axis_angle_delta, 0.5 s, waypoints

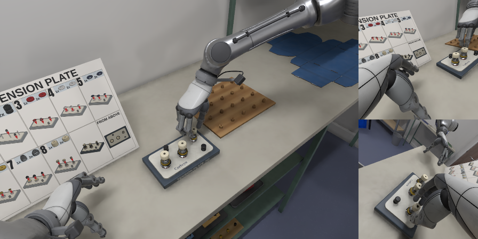R 559 -209 75, 1 0 -100, -3 100 0, 28, tips 15 28 134, 26 73 135, 7 73 135, -11 44 71. L 532 126 78, -6 -45 -89, -91 40 -14, 104, tips 9 10 133, 25 -112 135, 6 -113 135, -11 -113 131. Base. Camera 189 160 601, 56 -47 -68, -67 -74 -4

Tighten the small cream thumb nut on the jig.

right position: -0.2 0.2 0.0; rotation: 0.00 0.01 1.00 48.9; gripper: 2.8; thumb: 0.0 0.0 0.0; ring: 0.0 0.0 0.0
left position: 0.0 0.1 0.0; rotation: -0.98 0.11 -0.15 0.1
base: 0.0 0.0 0.0
